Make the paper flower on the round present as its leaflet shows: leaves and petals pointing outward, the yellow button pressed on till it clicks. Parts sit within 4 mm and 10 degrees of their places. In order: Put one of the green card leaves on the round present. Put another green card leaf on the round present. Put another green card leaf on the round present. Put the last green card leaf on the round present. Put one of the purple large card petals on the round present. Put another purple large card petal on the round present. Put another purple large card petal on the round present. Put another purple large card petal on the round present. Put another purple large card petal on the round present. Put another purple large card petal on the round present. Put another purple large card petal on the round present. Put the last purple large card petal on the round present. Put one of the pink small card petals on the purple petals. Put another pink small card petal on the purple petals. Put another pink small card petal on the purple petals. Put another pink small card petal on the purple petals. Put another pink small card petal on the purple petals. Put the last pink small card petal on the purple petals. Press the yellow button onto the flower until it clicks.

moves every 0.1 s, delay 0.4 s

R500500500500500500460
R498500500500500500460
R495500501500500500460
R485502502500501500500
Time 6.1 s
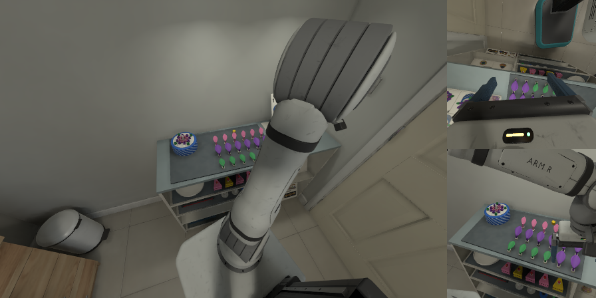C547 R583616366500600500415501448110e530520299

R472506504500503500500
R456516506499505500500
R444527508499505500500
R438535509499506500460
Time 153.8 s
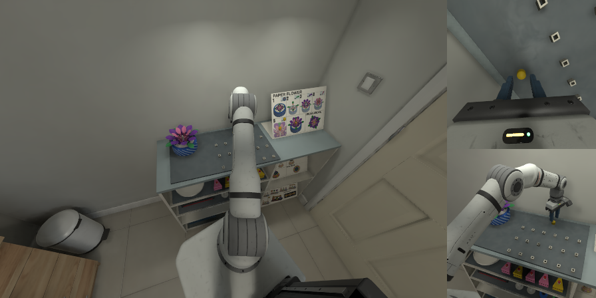C547 R517672458500600500481500402036e516577372

R499508499
R499515499
R499515500
R499508500500500500476
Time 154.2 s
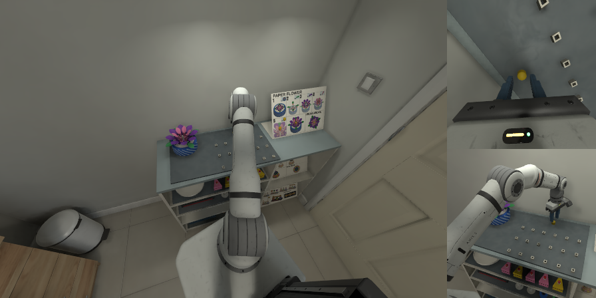C547 R517672458500600500481500402036e516578372

hold
R500500500
hold
hold
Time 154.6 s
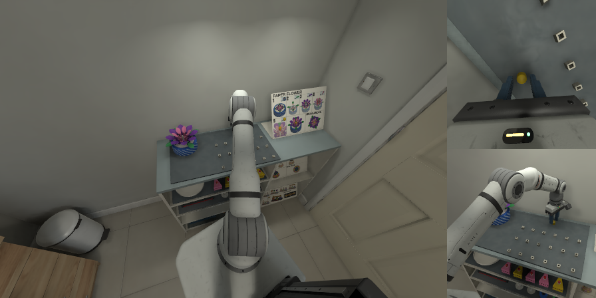C547 R517677458500600500481500402036e516580373

hold
R500499499
R499496499
R496489498
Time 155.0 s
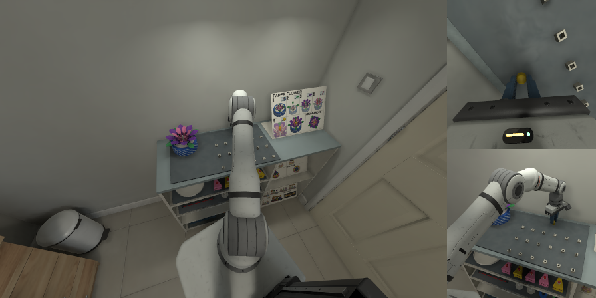C547 R517677458500600500481500402021e516580373

R487476494
R477463489
R463454484
R451451479
R443451475
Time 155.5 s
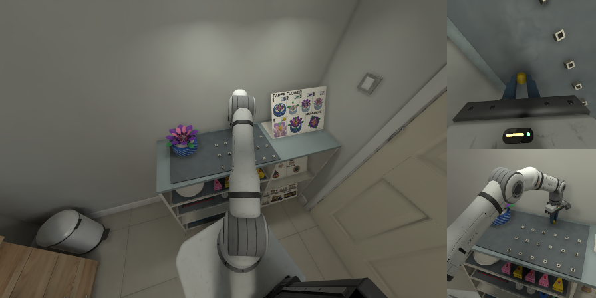C547 R516675457500600500481500402021e516579372

R440452473
R440461473
R440471474
R440485474
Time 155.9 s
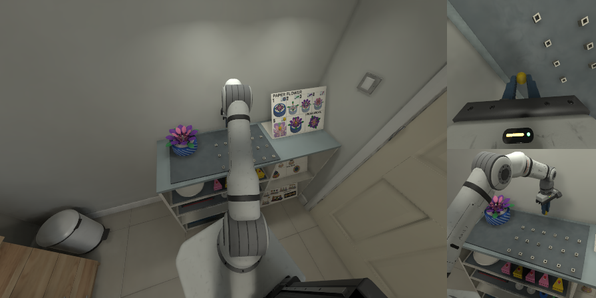C547 R502658451500600500481500402021e508565365

R440494474500500500500
R440499473
R441501474
R444505475
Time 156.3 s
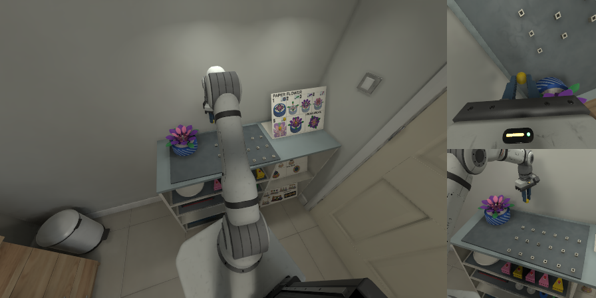C547 R477642440500600500481500402021e497552354

R450511478
R463519484
R476524490
R489520495
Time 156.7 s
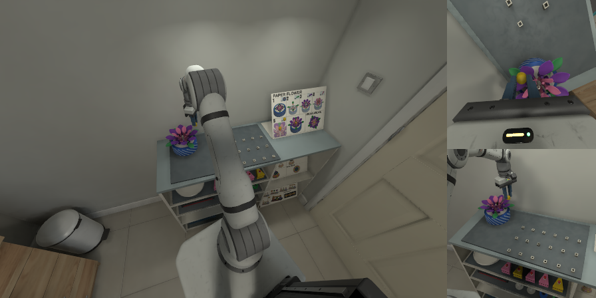C547 R452640429500600501481501402021e486549348

R496512498500500500500
R500505499
hold
hold
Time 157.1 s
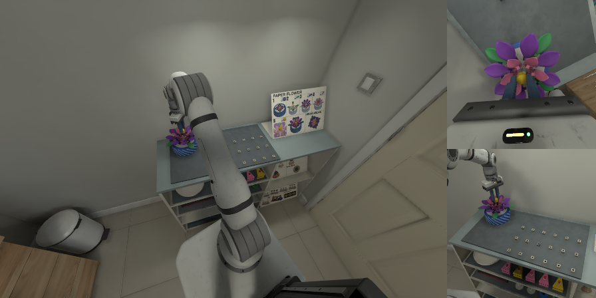C547 R436647422500600500481500402021e478552347

R500499500
hold
R500501500
R501503499
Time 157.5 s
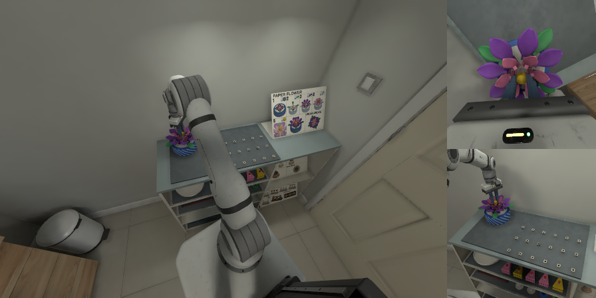C547 R435651421500600500481500402021e476553347

R501505499
R500505500
R500505500
R500506500
R500505500
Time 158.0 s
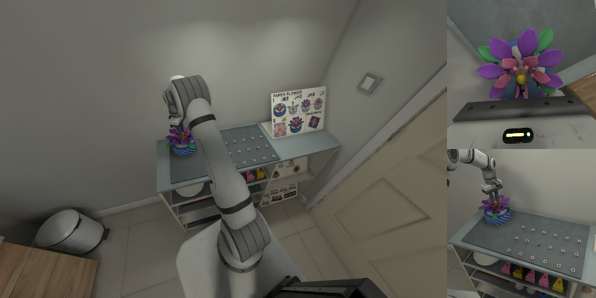C547 R435652421500600500481500402021e476553347

hold
R500502500
hold
hold
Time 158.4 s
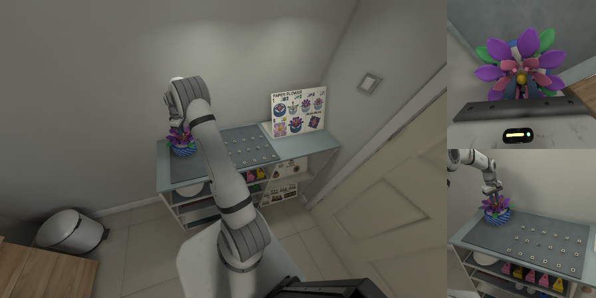C547 R435654421500600500481500402021e476554348

R500500500
R500499500
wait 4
R500498500
hold
hold
R500498500500500501515
R500498500500500501506
hold
hold
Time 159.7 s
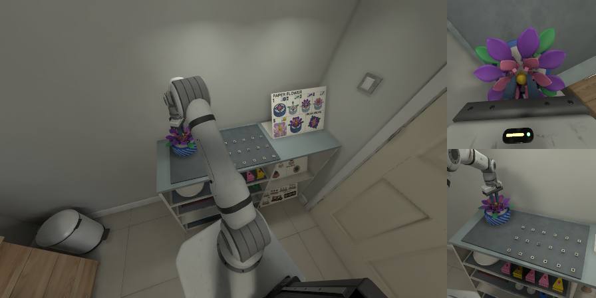C547 R435654421500600500481500402021e476554348

hold
hold
hold
hold
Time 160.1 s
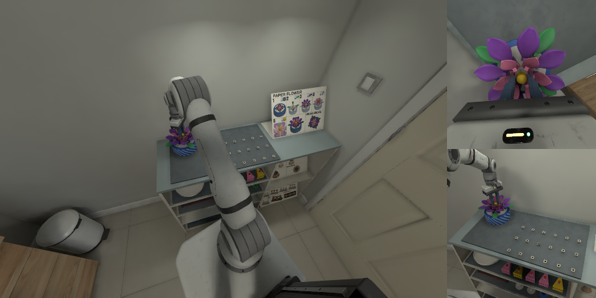C547 R435654421499600500481500402027e476554348

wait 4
R500496500
R500490500
R500477499
R501464497500500500533
R506454490
R510450482500500499540
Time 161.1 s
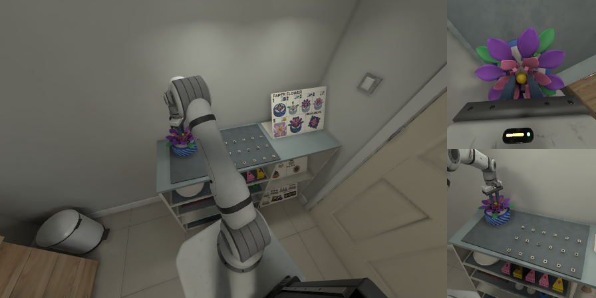C547 R435653421499600500481500402027e476554348

R514452474500500499540
R515457472500500500540
R513471478500500500540
R508484487499500500537
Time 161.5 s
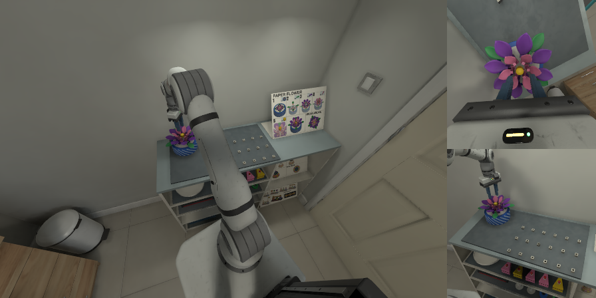C547 R437637418499600500481500402041e479548343

R503495494
hold
R500499500
hold
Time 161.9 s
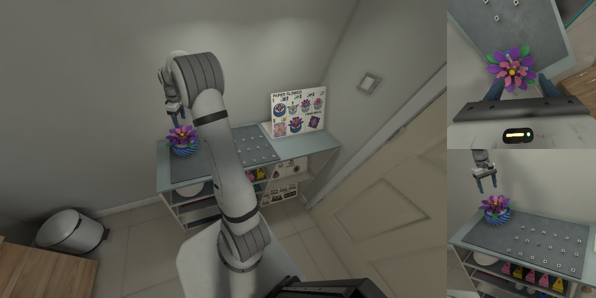C547 R442622409500600501481501402077e485536332

hold
hold
hold
hold
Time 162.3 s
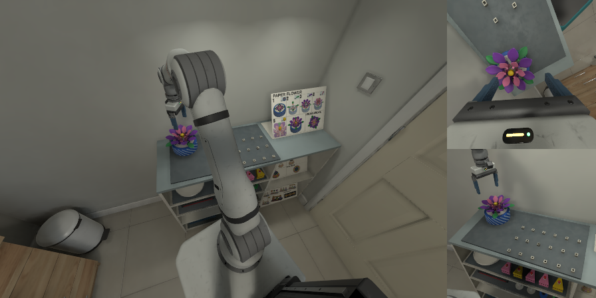C547 R442621408500600500481500402101e486535330

hold
hold
hold
hold
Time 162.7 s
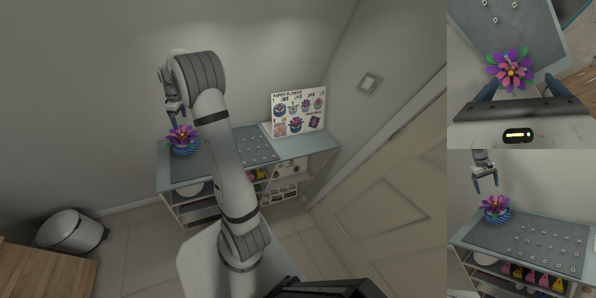C547 R442621408500600500481500402101e486535330

hold
hold
hold
hold
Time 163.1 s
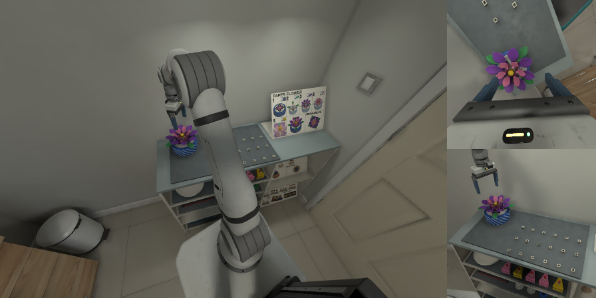C547 R442621408500600500481500402101e486535330

done
